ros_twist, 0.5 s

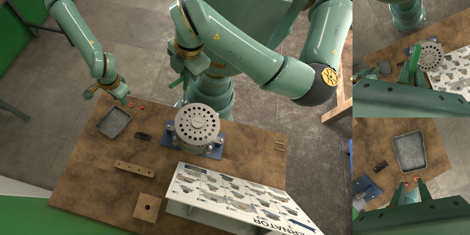R 367 -334 891, -1 0 -100, -33 -94 0, 33. L 341 -84 1092, -1 0 -100, 59 81 0, 14. Base. Camera 675 -20 1574, -40 -11 -91, -28 96 0

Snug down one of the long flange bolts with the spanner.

right_twist: {linear: {x: 0.000, y: 0.000, z: 0.000}, angular: {x: 0.00, y: 0.00, z: 0.00}}
right_gripper: {position: 0.033}
left_twist: {linear: {x: 0.001, y: 0.004, z: 0.074}, angular: {x: -0.01, y: 0.01, z: 1.20}}
left_gripper: {position: 0.000}
cmd_vel: {linear: {x: 0.000, y: 0.000}, angular: {z: 0.000}}
